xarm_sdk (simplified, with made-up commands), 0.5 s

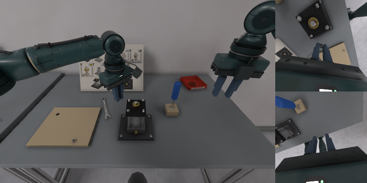R 420 -274 257, 0 0 -100, -17 -99 0, 28. L 483 76 184, -1 1 -100, -74 67 1, 12. Base. Head 0 38. Camera 116 0 499, 79 0 -62, 0 -100 0
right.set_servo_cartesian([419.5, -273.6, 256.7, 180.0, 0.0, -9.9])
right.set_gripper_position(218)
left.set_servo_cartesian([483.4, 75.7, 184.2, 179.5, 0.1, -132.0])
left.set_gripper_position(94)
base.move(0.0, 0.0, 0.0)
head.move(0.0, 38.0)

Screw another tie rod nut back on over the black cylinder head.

right.set_servo_cartesian([419.5, -273.6, 256.5, 180.0, 0.0, -9.9])
left.set_servo_cartesian([498.2, 36.5, 171.4, 179.9, 0.0, -112.3])
left.set_gripper_position(0)
base.move(0.1, 0.0, 0.0)
head.move(0.1, 37.9)
